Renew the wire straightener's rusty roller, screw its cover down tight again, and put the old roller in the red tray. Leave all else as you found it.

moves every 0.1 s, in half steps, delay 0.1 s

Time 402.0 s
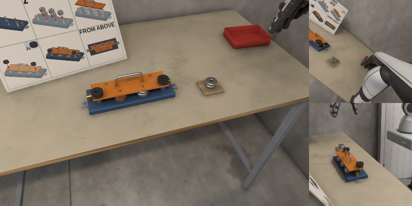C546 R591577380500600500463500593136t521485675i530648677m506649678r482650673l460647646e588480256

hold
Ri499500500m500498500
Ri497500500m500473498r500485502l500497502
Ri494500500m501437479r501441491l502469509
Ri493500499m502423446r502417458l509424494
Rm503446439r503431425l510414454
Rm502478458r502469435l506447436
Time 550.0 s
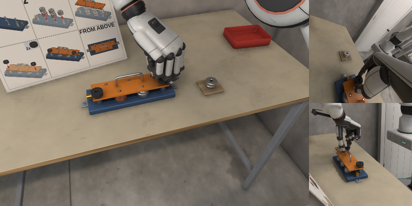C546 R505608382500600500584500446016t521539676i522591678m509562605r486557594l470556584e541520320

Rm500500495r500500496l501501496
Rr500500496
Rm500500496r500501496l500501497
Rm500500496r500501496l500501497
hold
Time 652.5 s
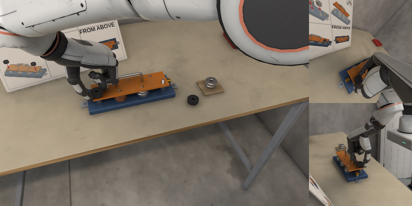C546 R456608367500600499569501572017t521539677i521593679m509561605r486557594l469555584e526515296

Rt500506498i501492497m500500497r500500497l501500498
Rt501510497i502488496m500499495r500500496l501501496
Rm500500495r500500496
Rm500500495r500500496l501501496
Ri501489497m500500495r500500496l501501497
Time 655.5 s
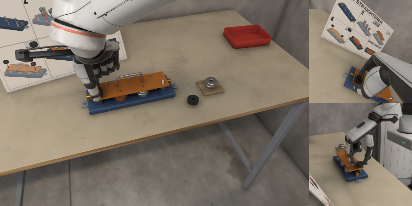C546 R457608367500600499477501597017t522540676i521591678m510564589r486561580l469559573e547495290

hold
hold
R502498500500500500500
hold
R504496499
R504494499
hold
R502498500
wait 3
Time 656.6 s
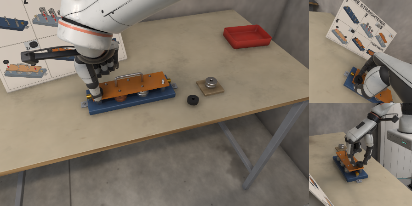C546 R457608367500600499472501596018t522538676i521592678m510564589r486561580l469559573e548494290

hold
hold
hold
hold
hold
Rt501509498
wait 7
Rt500505499i501495499
Rt500499500i500499500
Ri500501500
Rt500499500i500502500
Rt500498500i500502500
Rt500497500i500503500
hold
Rt500499500i500503500m500498506r500497504l500499502
Rm500497510r500495505l501497508
Rm499498512r500498508l500499506
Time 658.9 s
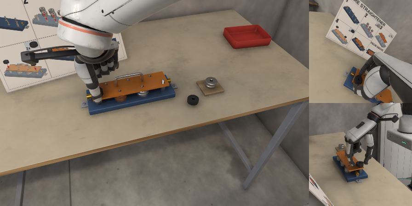C546 R457608367500600499472501596023t522535676i521596678m510563592r486559582l469558574e548494290

Rm500497506r500499505l500499503
Rm500499505r500500504l500500502
Rm500500503r500500503l501500502
Rr500500503l501500502
Rm499501502r500500503l500500502
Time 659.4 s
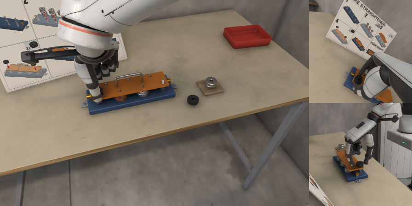C546 R457608367500600499472501596022t522535676i522598678m509560603r486557590l469557581e548494290

R502498500500508500500m500501502r500500503l500500502
R502498500500522500500m500501502r500500503l500500502
R501498498500532500500
R501498498500536500500l501499501
R501498498500536500500l501499501
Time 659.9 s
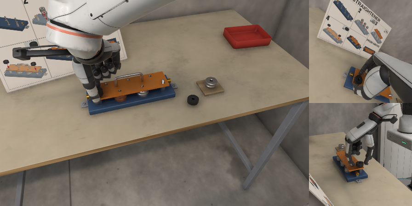C546 R457608367500600499490501599023t522535676i522598678m509561605r486557594l469557583e546496290

R502498500500534498500
R501500498500534498500
R501498498502534500500
R501498498502534500500
R502498500500532498500
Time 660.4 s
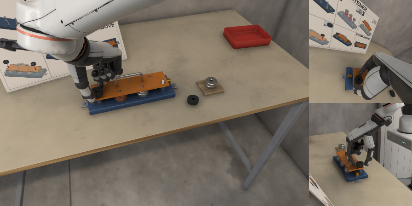C546 R456608367499600500523500597023t522535676i522598678m509561605r486557594l470556584e539501290

R502500500500532498500
R501500498500534498500
R501500498500532500500
R502498500500530500500
R504498499500532498500
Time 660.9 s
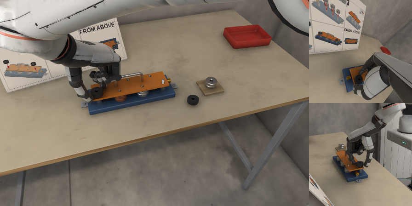C546 R456608367499600500552501586023t522535676i522598678m509561605r486557594l470556584e532508293

R502498500500532498500
R502500500500528500500
R502500500498516500500
R504498499
hold
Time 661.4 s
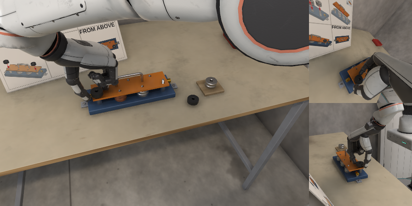C546 R456608367499600499570501572023t522535676i522598678m509561605r486557594l470556584e526515296

hold
R502498500
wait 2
Rt500503500i500495500
Rt500504500i500494500
Rt500504500i500494500
Rt500504500i500494500
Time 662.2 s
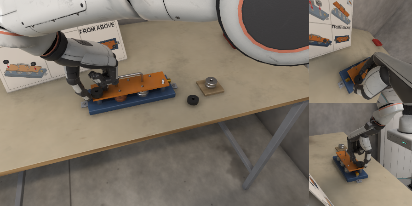C546 R456608367500600499570501572019t522538676i522594678m509561605r486557594l470556584e526515296

Ri500499499
Ri500495498r500500499
Rt500506498i501491497m500500497r500501496l500500498
Rt500509497i501488497m500499495r500500496l501500496
Rr500500496l501501496
Rt500508498m500500495r499500496l501501496
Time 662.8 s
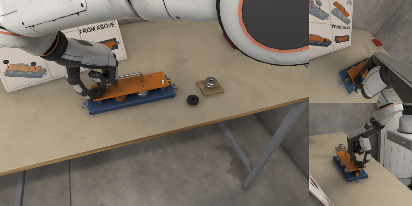C546 R456608367500600499570501572015t522540676i522591678m509561602r486557590l470556581e526515296

Rm500500495r499500496l501501496
Rr500501496
Rm500500496r500501496l500501497
Rm500500496r500501496l500501497
hold
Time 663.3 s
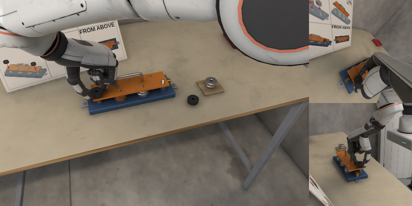C546 R456608367500600499570501572015t522540676i521591678m510561595r486558584l470558576e526515296

Rm500501496r500501497l500501497
hold
R501496498500496500500r499502498l500501498
R502496500500484500500m500502498
R502496500500472500500
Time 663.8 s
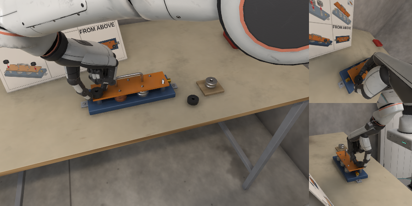C546 R456608367500600499568501574016t522540676i521591678m510562590r486559580l469559572e526515296

R504496499500468502500r500502499
R504496499500468502500
R502496500500468502500
R502494500500466502500
R504494499502466501500
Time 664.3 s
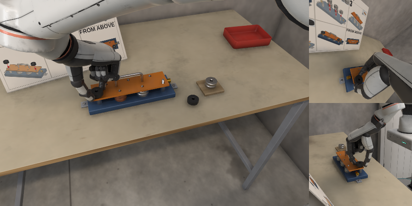C546 R456608367500600499542501591017t522540676i521591678m510564589r486561579l469559572e533507293

R504496499502468500500
R502496500500468500500
R502494500500466502500
R504494499500466502500
R504496499500466502500
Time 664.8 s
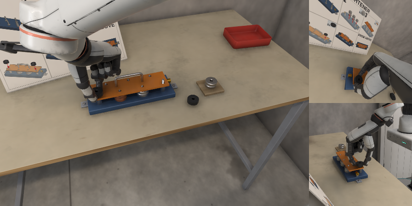C546 R456608367501600499511501599017t522540676i521591678m510564589r486561579l469559572e539500290

R504496499500466502500
R504496499500466502500
R502496500500466502500
R502494500500466502500
R504494499499478502500
